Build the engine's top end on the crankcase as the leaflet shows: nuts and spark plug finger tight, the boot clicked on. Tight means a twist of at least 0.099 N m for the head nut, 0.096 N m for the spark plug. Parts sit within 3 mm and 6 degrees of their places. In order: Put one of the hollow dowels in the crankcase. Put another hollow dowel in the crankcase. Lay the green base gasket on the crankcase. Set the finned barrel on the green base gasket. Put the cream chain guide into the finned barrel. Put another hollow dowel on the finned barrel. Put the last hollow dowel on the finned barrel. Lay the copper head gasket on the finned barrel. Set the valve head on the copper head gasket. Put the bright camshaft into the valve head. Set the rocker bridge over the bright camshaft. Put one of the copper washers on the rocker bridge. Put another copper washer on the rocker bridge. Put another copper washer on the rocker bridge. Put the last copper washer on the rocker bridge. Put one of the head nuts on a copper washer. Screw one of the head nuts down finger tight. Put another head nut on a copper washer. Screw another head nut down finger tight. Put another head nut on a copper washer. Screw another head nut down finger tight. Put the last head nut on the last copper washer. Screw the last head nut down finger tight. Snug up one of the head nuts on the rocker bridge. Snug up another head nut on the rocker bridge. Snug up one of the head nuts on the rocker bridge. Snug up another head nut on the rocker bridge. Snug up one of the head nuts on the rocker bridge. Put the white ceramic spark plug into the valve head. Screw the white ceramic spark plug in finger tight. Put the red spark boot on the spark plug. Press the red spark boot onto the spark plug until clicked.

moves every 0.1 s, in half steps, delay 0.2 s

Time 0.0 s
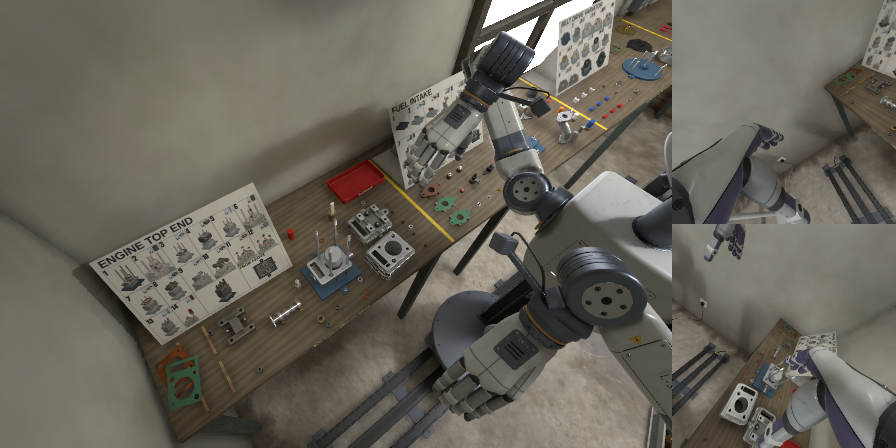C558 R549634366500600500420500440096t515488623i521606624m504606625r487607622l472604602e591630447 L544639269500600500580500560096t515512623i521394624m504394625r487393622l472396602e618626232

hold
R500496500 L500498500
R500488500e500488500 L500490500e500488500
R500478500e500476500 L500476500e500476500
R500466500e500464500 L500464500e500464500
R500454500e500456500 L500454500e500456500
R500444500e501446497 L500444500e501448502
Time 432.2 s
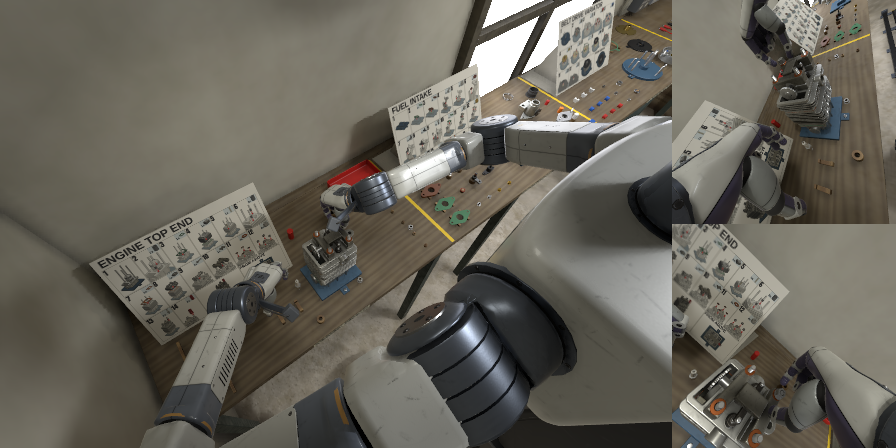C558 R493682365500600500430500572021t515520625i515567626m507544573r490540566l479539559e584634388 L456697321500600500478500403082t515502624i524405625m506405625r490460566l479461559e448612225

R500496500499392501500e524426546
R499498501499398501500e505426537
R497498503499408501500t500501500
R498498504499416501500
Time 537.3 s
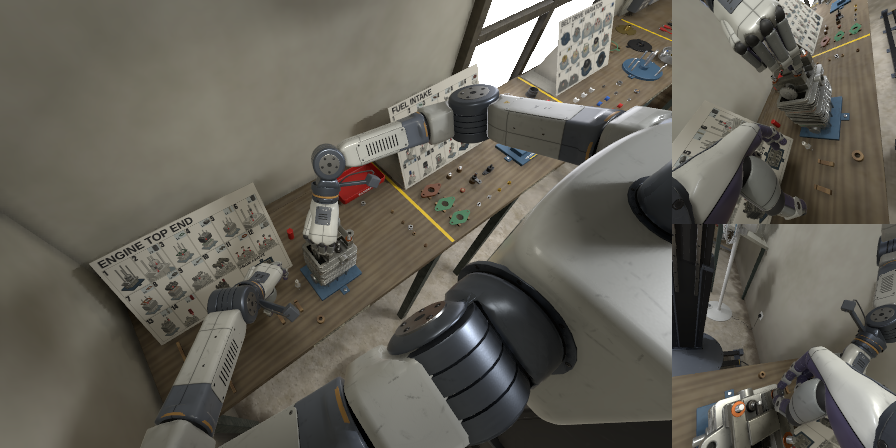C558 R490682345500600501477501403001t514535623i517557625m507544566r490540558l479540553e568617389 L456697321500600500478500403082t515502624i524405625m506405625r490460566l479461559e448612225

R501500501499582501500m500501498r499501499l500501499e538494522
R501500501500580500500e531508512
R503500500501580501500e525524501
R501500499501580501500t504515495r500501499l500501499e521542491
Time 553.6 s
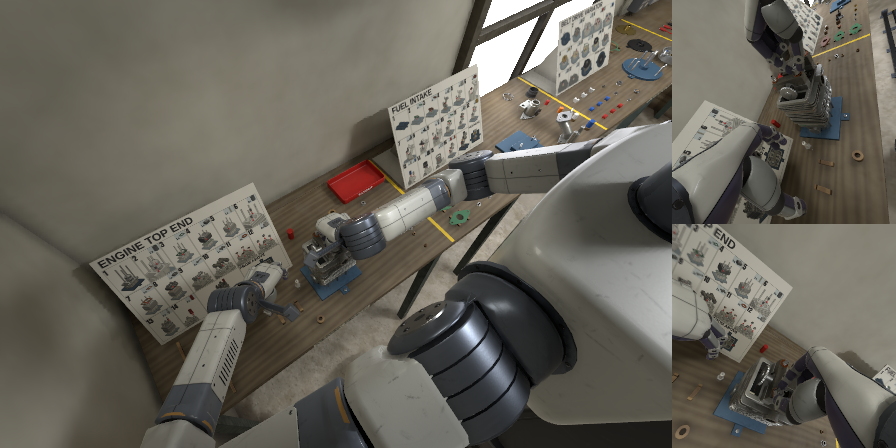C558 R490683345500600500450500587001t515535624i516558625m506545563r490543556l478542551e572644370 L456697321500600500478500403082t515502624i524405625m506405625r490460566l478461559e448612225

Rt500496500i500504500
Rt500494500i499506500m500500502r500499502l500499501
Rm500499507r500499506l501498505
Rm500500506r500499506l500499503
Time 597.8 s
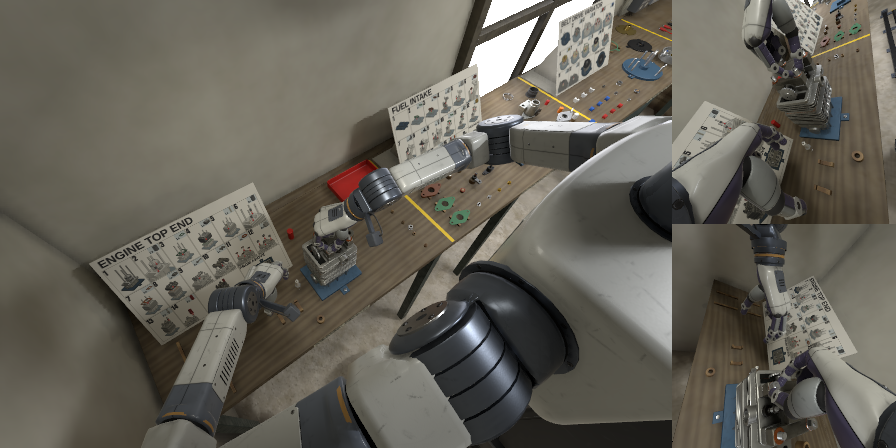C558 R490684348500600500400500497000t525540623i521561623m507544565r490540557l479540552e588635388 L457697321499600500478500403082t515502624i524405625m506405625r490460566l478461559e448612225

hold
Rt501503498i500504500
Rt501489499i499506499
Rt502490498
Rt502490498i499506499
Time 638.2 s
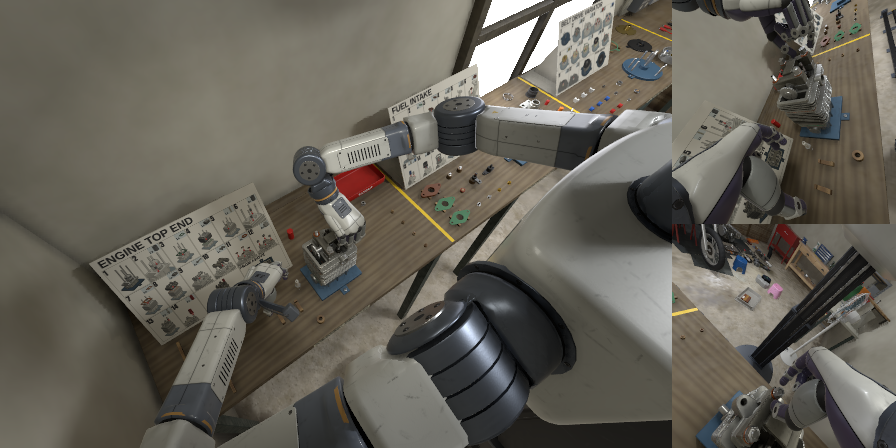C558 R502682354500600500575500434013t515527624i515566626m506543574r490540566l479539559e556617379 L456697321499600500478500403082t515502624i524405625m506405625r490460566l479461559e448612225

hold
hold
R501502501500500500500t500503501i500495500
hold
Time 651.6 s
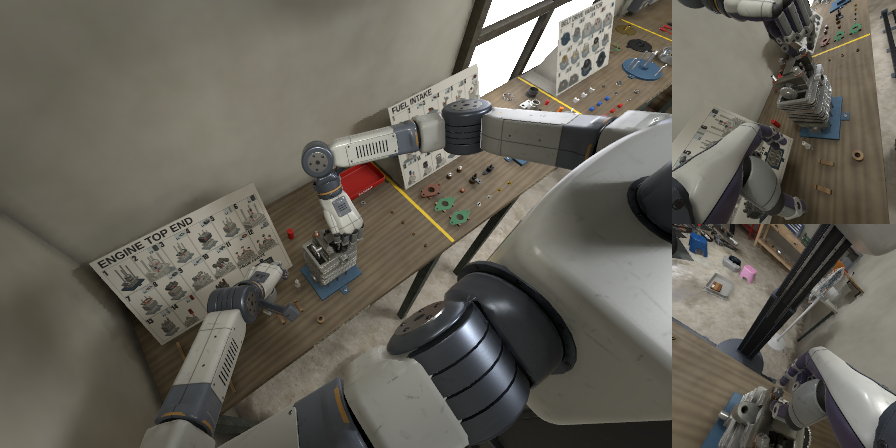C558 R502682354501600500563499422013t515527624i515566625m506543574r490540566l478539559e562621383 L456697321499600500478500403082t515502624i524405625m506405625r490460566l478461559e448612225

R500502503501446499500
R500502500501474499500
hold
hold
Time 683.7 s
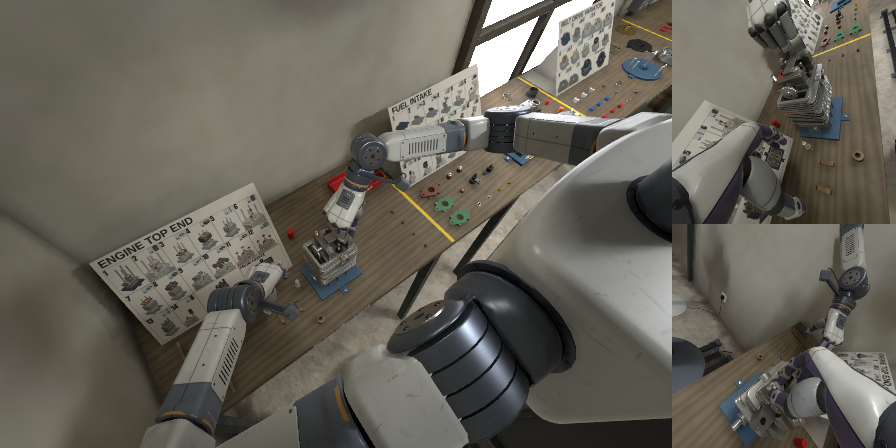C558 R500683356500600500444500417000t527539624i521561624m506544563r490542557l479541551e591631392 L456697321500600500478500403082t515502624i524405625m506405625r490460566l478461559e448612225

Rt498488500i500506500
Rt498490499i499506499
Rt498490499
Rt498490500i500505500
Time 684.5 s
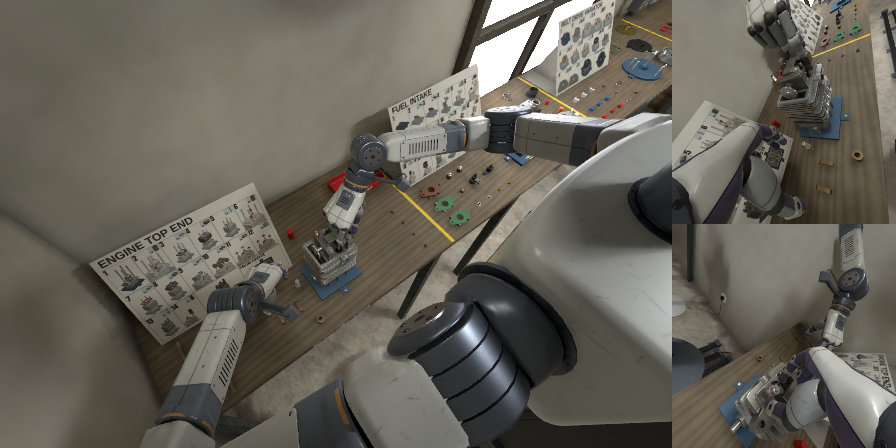C558 R500683355500600500444500417016t525525623i521568623m506544563r490542557l479541551e591631392 L456697321500600500478500403082t515502624i524405625m506405625r490460566l478461559e448612225

Rt499501500i500500501
Rt499500500
R500500500
hold
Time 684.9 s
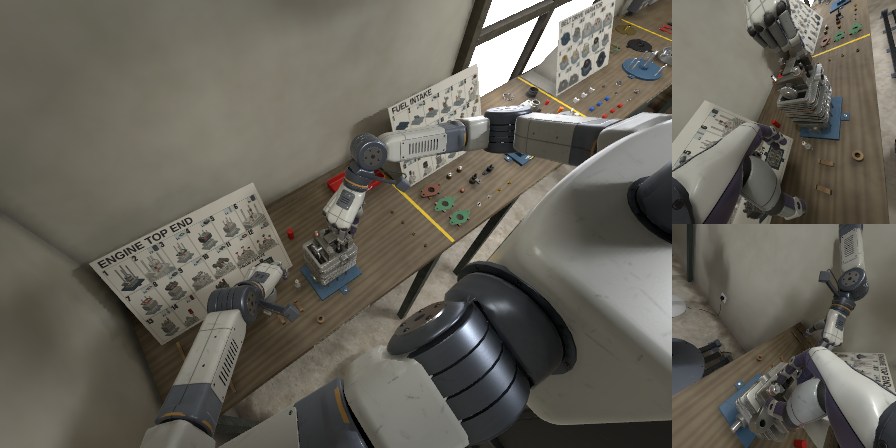C558 R500683355500600500444500417013t523527625i521566625m506544563r490542557l479541551e591631392 L456697321500600500478500403082t515502624i524405625m506405625r490460566l478461559e448612225

hold
R500500500500508500500
R503500500500516500500e514496506
R503502500500524500500
R503500500500528500500
R501502501500528500500
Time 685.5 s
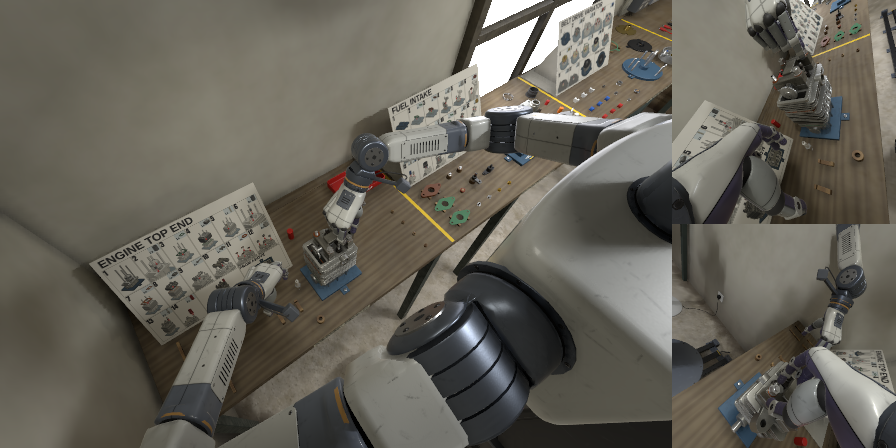C558 R500683355500600500440500420013t523527625i521566625m506544563r490542557l479541551e592631393 L456697321500600500478500403082t515502624i524405625m506405625r490460566l478461559e448612225

R501500501500522503500
R500500500499512501500
R500500500500506500500
hold
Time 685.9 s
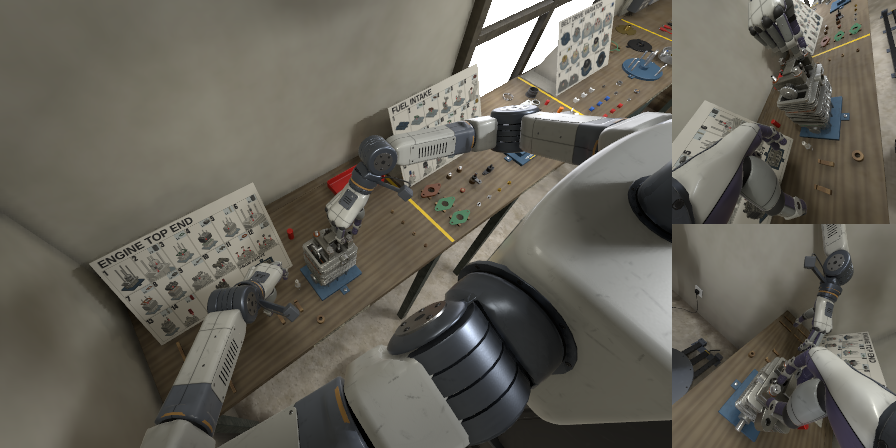C558 R501683355500600500427500431013t523527625i521566625m506544563r490542557l479541551e595632393 L456697321500600500478500403082t515502624i524405625m506405625r490460566l478461559e448612225

hold
hold
Rt500514499i501493500
Rt501519496i501489496
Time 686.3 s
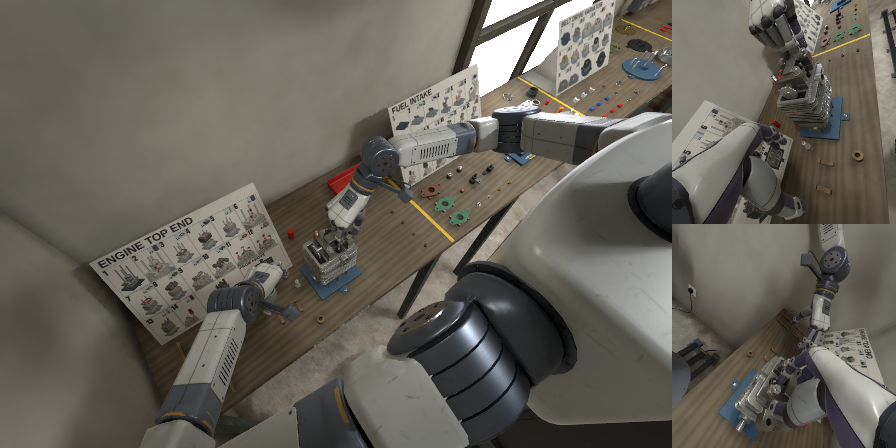C558 R501683355500600500425500433013t523527625i521566625m506544563r490542557l479541551e596632393 L456697321500600500478500403082t515502624i524405625m506405625r490460566l478461559e448612225

Rt501519495i500489496
Rt501521493i499489496
Rt501523491i499489496
Rt500524489
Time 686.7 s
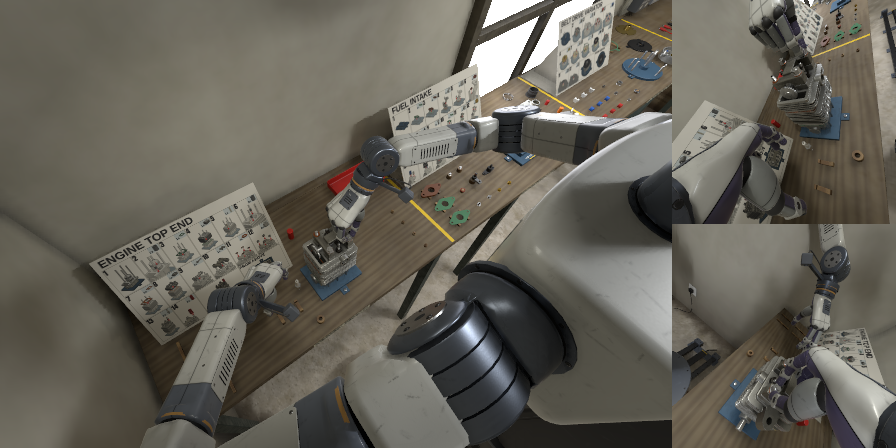C558 R501683355500600500425500433000t523537624i522561624m506544563r490542557l479541551e596632393 L456697321500600500478500403082t515502624i524405625m506405625r490460566l478461559e448612225

Rt502524489
Rt503523489i499487495
Rt503522490
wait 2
Rt510522490
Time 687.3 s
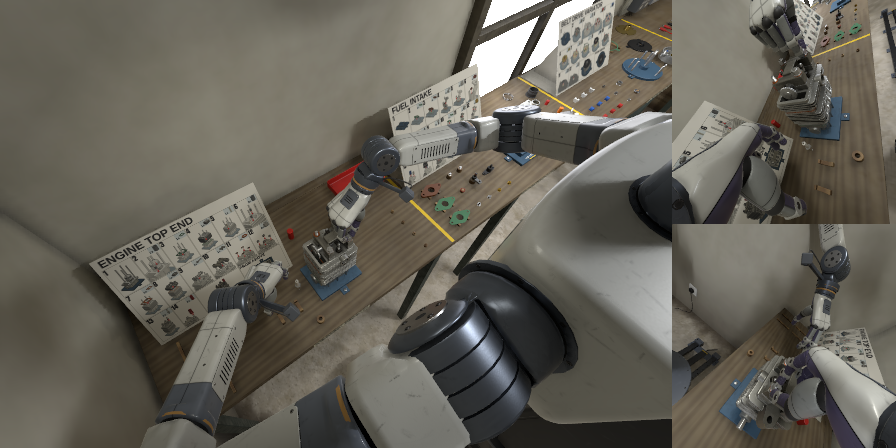C558 R501683356500600500425500433000t523540623i522562624m506544563r490542557l479541551e596632393 L456697321499600500478500403082t515502624i524405625m506405625r490460566l478461559e448612225

hold
hold
Rt507521489
hold
Rt505521490
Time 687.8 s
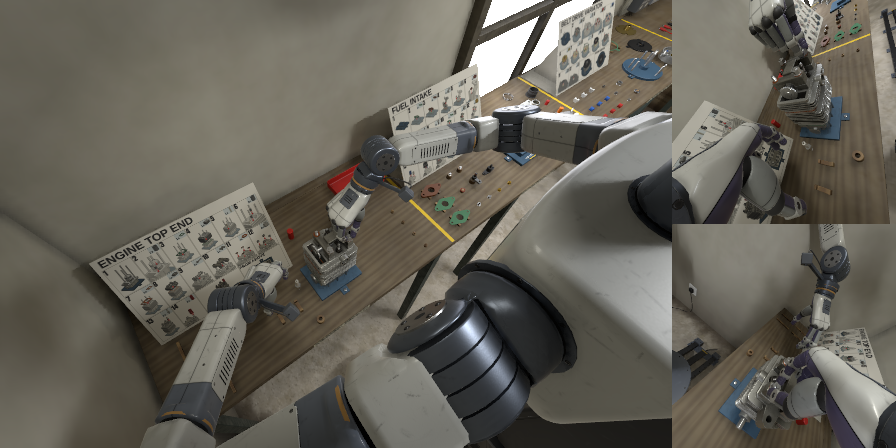C558 R501683356500600500426500433000t528540623i522562624m506544563r490542557l479541551e596632393 L456697321499600500478500403082t515502624i524405625m506405625r490460566l478461559e448612225

hold
R501500501500500500500t499507497
Rt500504498
Ri500492496
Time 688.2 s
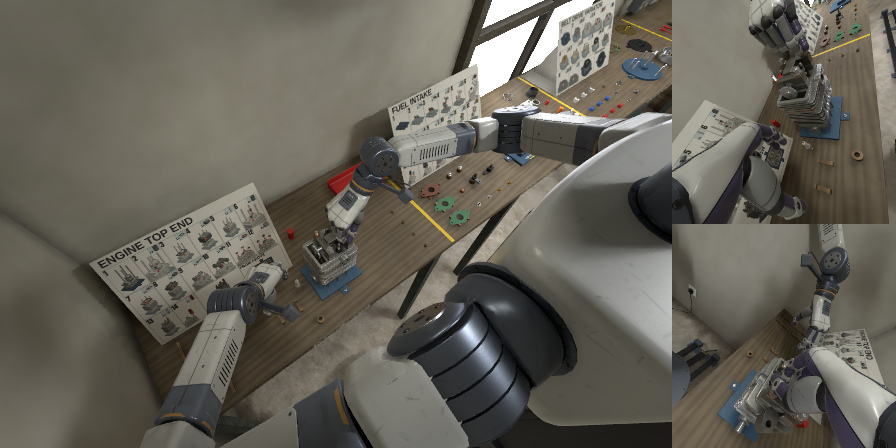C558 R500683355500600500426500433000t534558614i521557623m506544563r490542557l479541551e595632393 L456697321500600500478500403082t515502624i524405625m506405625r490460566l478461559e448612225

R504500504
Ri499491496
hold
Rt501476511i500505500
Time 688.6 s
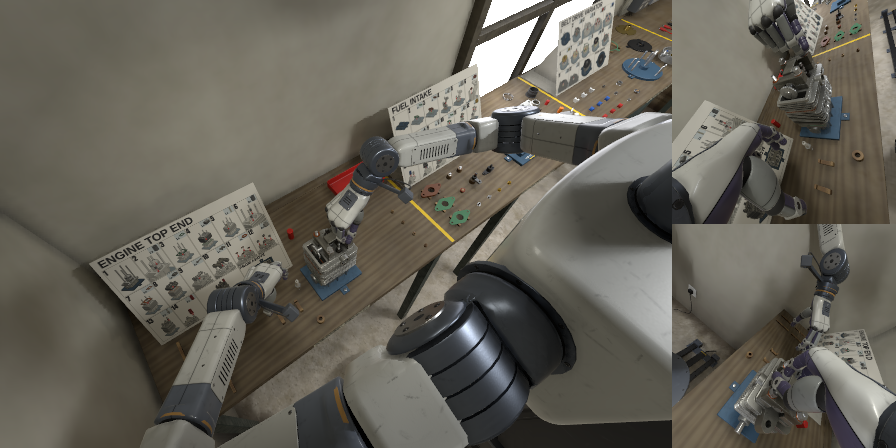C558 R500683355499600500426499433000t535560614i522557622m506544563r490542557l479541551e596632393 L456697321500600500478500403082t515502624i524405625m506405625r490460566l478461559e448612225

Rt502480508i500505500
Rt502483506i499505500
Rt500490501i499505500
Rt501487501i500505499
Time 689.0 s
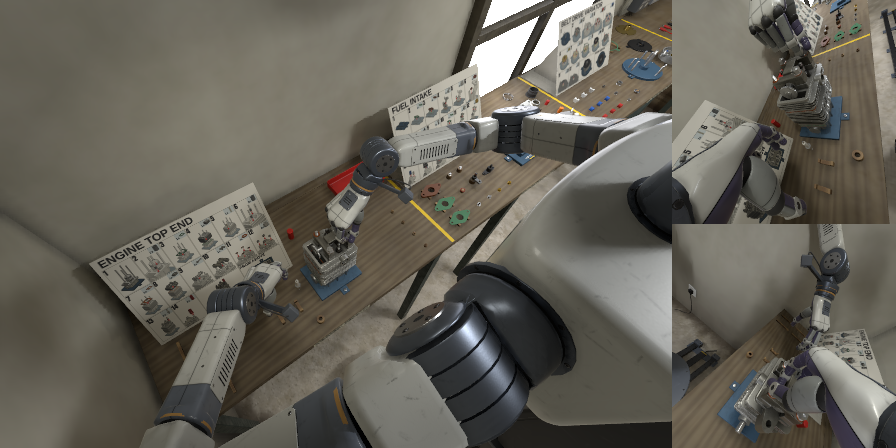C558 R500683355500600500426500433000t535550620i521559622m506544563r490542557l479541551e596632393 L456697321500600500478500403082t515502624i524405625m506405625r490460566l478461559e448612225

Rt500485501i501505499
Rt500483501i501508502
Ri500503502
hold
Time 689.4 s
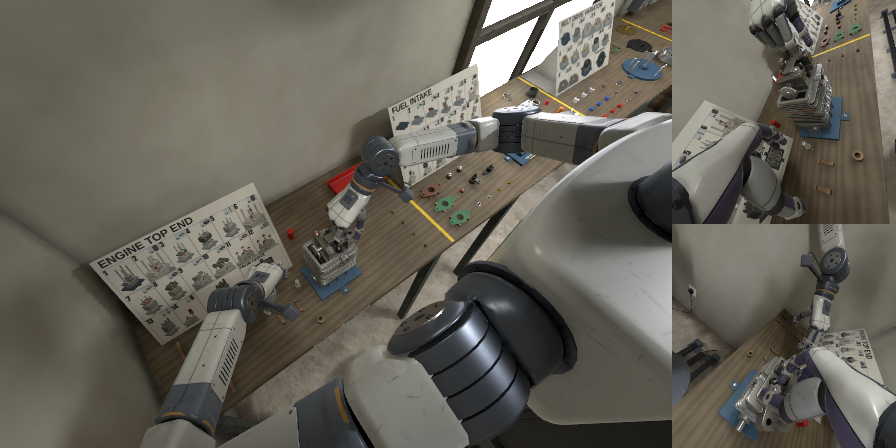C558 R501683355500600500426500433006t537533623i521565622m506544563r490542557l479541551e596632393 L456697321500600500478500403082t515502624i524405625m506405625r490460566l478461559e448612225

Ri500500501
hold
Ri500501501
Ri500501501
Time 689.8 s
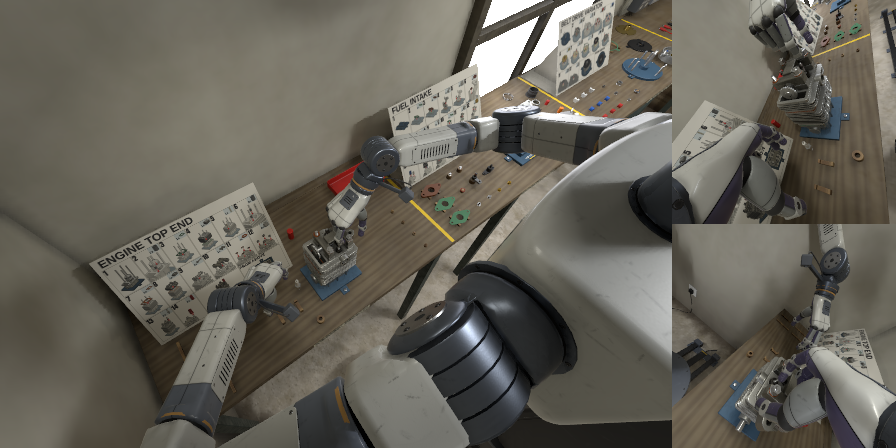C558 R501683355500600500426500433023t537519623i521570624m506544563r490542557l479541551e596632393 L456697321500600500478500403082t515502624i524405625m506405625r490460566l478461559e448612225

R500500500500498500500t485502501i495501501m500500511r500499509l500498508
R499500499500492500500t478504501i493501501
R497500500500482500500i495499500
R497498500500468500500t491504500i498496500
R499498499500458500500t498504500i500495500
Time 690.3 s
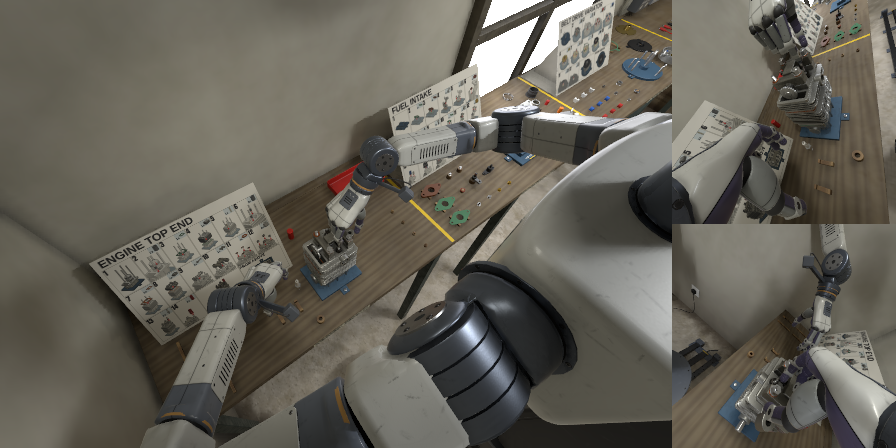C558 R501683355500600500428500431021t520521624i516572626m506543573r490540565l479539558e596632393 L456697321499600500478500403082t515502624i524405625m506405625r490460566l478461559e448612225

R499498499500452500500t500504500i500496500
R499498499500452500500t501507499i501493499m500500499
R497498497500452500500t500502500i500499500m499500500
R499500496500452500500t500507498i500492498m500500499r500500499l500500499
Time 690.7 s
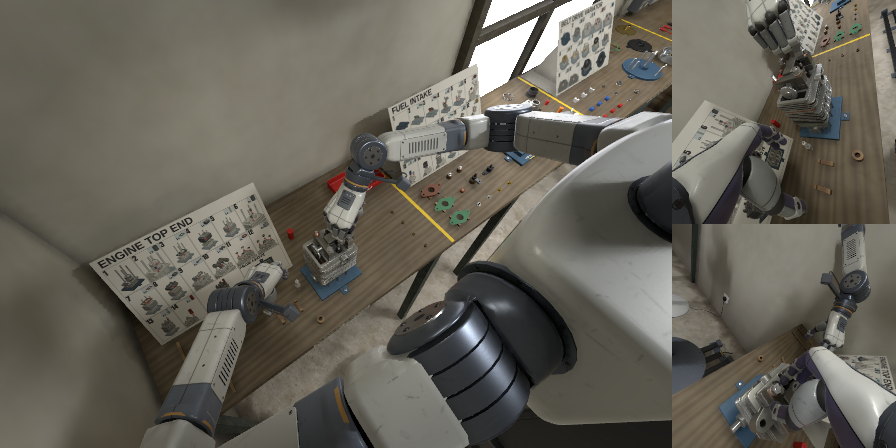C558 R500683355500600500449500414014t515526624i515567625m506544574r490541566l479539559e591631393 L456697321499600500478500403082t515502624i524405625m506405625r490460566l478461559e448612225

R500500497501450499500t499498500i499502500m500500501r499500500l500500501
R500500497501450499500
R499500496500452500500r500500501l500500501
R499502496500454500500
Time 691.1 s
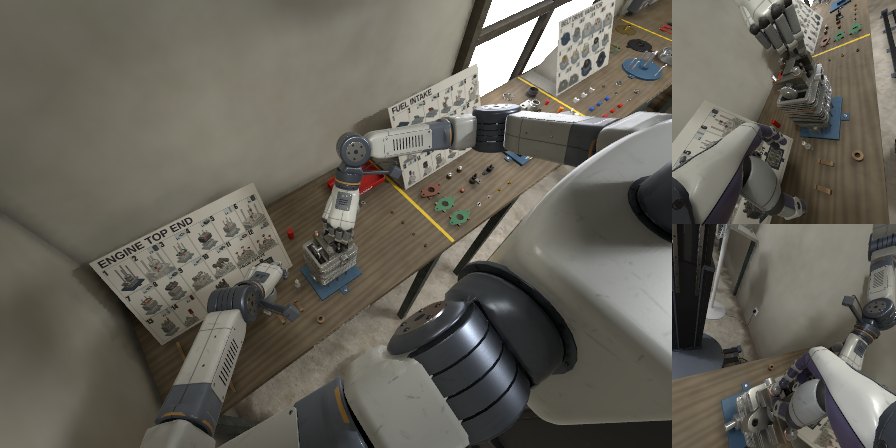C558 R500683354500600500479500402009t515530623i515563625m506543574r490541566l479539559e583629391 L456697321499600500478500403082t515502624i524405625m506405625r490460566l478461559e448612225

R499504496500460500500
R499504499501470499500
hold
R500500500500494500500
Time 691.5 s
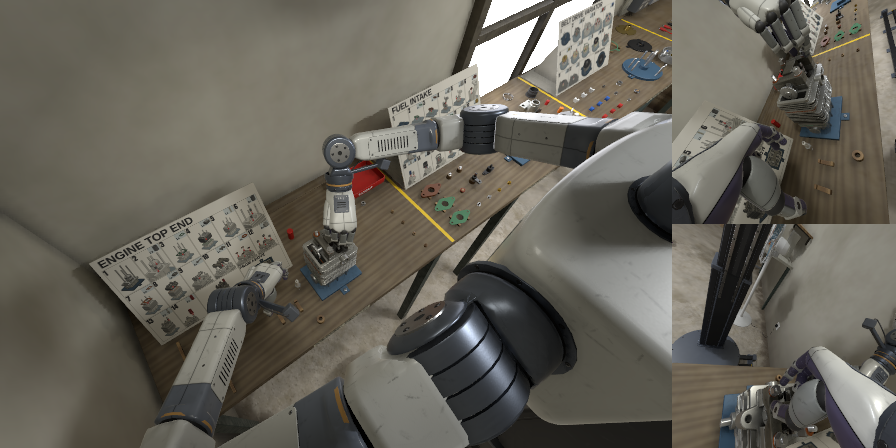C558 R500683354499600500505500400013t515527624i515566625m506544575r490541566l478539560e575627388 L456697321499600500478500403082t515502624i524405625m506405625r490460566l478461559e448612225

hold
hold
hold
Rt508499501i503500500
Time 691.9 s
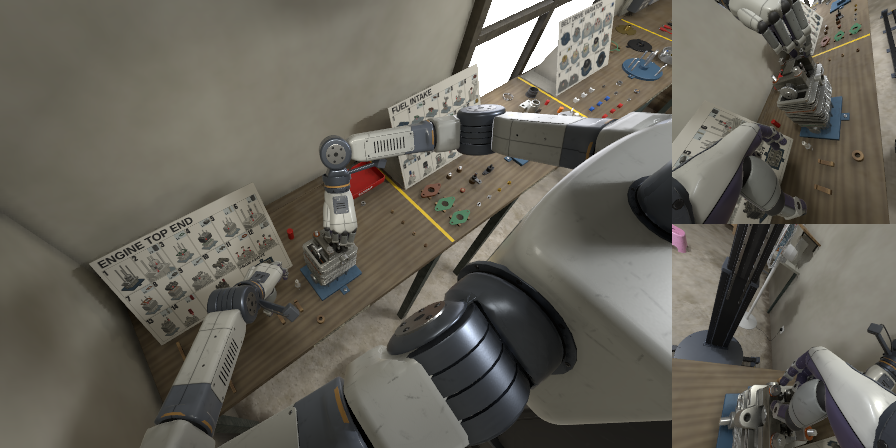C558 R500683354500600500513500401013t515527624i515566625m506544575r490541566l478539560e573626387 L456697321500600500478500403082t515502624i524405625m506405625r490460566l478461559e448612225

hold
Ri503500500
Ri503500500
hold
hold
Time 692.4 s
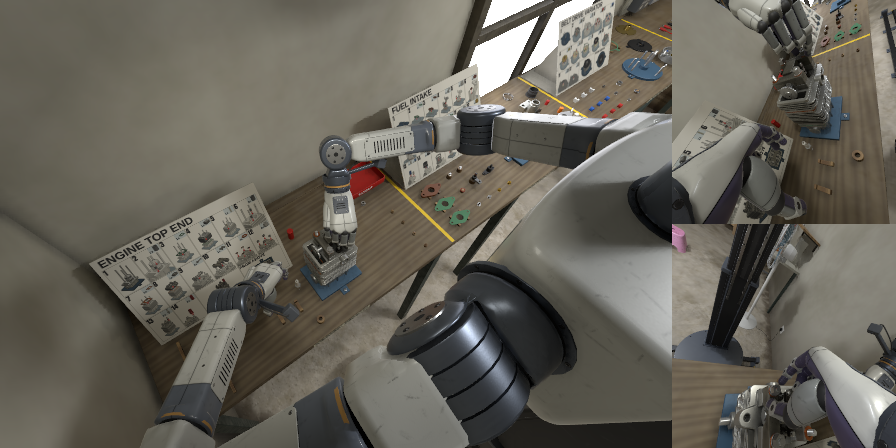C558 R500683353500600500512500401014t522526625i518566625m506544575r490540566l478539560e573626387 L456697321500600500478500403082t515502624i524405625m506405625r490460566l478461559e448612225

hold
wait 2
Rt500516498i501492499
Rt501521496i501488496
Rt501521495i500488496
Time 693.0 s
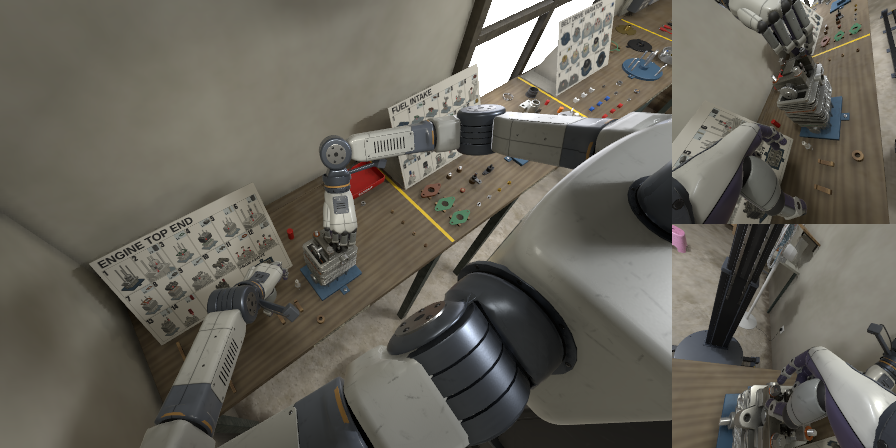C558 R500683354500600500512500401014t523526625i520566625m506544575r490540566l478539560e573626387 L456697321500600500478500403082t515502624i524405625m506405625r490460566l478461559e448612225

Rt502523492i500488495
Rt502526489
Rt503525489
Rt505524489i498487495
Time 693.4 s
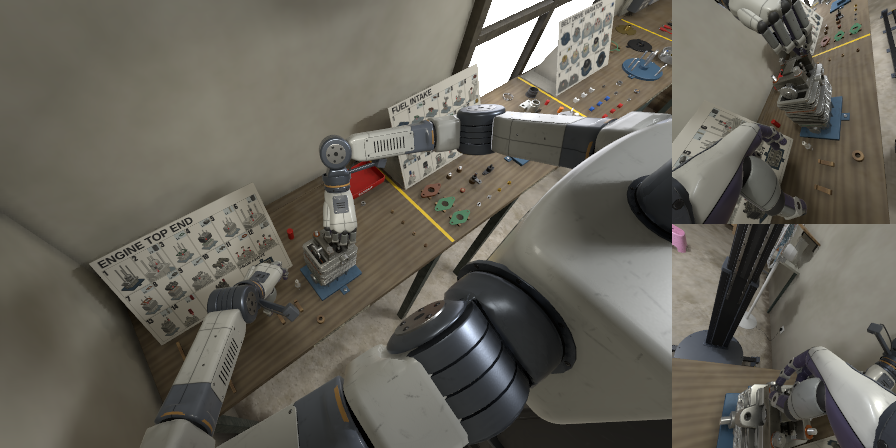C558 R500683354500600500512500401000t523538624i522560624m506544575r490540566l478539560e573626387 L456697321500600500478500403082t515502624i524405625m506405625r490460566l478461559e448612225

Rt506523489
hold
hold
Rt508522489
Rt510522489
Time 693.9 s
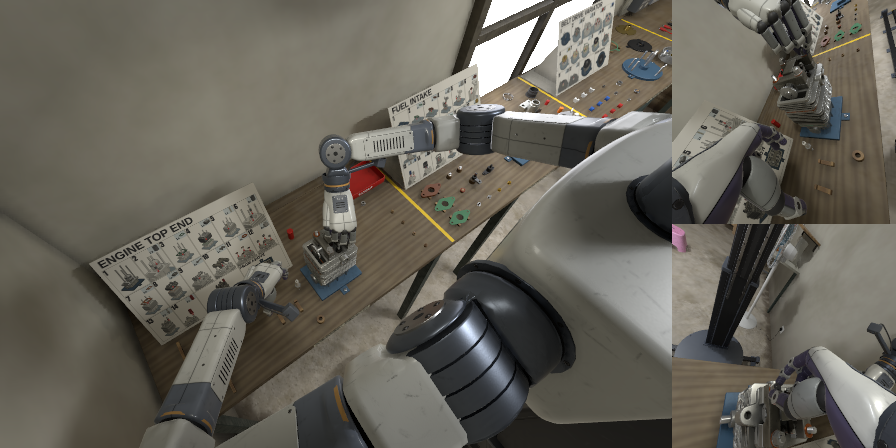C558 R500683354499600500512500401000t524539624i522561624m506544575r490540566l478539560e572626387 L456697321500600500478500403082t515502624i524405625m506405625r490460566l478461559e448612225

Rt511522489
hold
Rt498506498i499491497
Rt497504498i499491496
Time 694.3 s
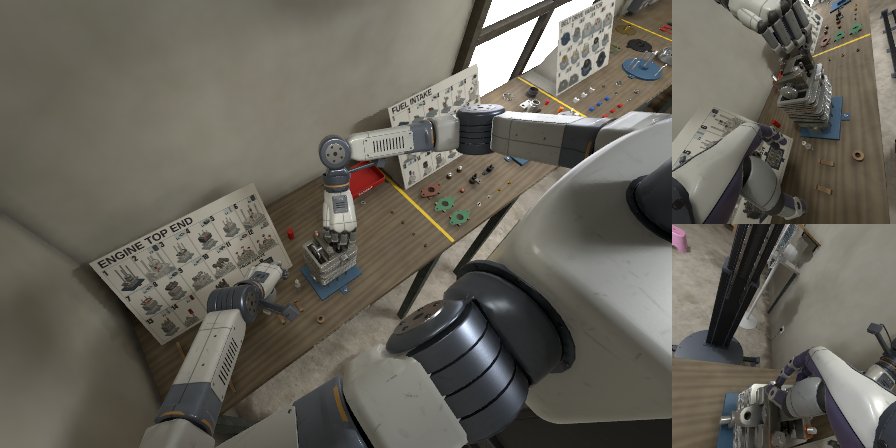C558 R500683354500600500513500401000t532541622i522561624m506544575r490540566l478539560e572626387 L456697321500600500478500403082t515502624i524405625m506405625r490460566l478461559e448612225

Rt496503498i499491496
Ri499490495
Rt497503499
hold
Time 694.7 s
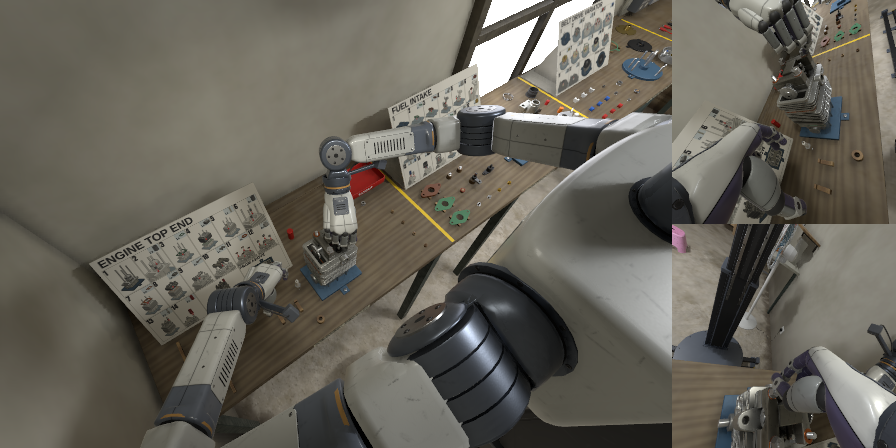C558 R500683353500600500513500401000t534559614i521556622m506544575r490540566l478539560e572627387 L456697321500600500478500403082t515502624i524405625m506405625r490460566l478461559e448612225

hold
hold
Rt500476510i499506500
Rt502479508
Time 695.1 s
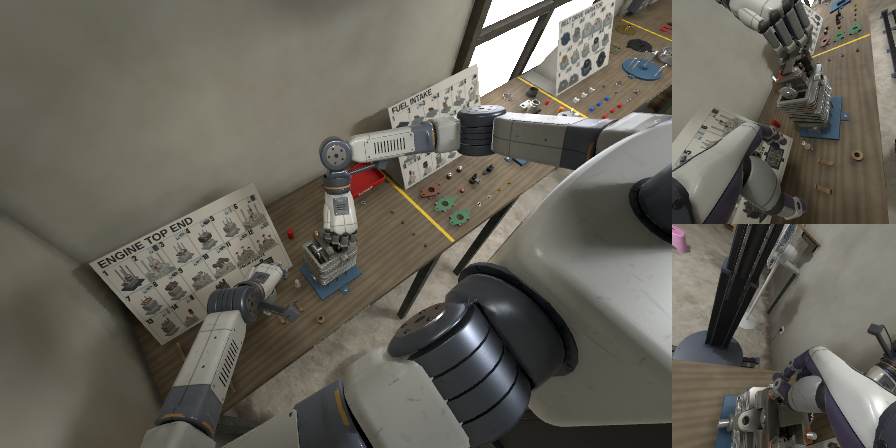C558 R500683353500600500513500401000t533560614i521555622m506544575r490540566l478539560e573627387 L456697321500600500478500403082t515502624i524405625m506405625r490460566l478461559e448612225

Rt502480507i498506500
Rt500481504i499506499
Rt501481502i501506499
Rt500482501i502507502
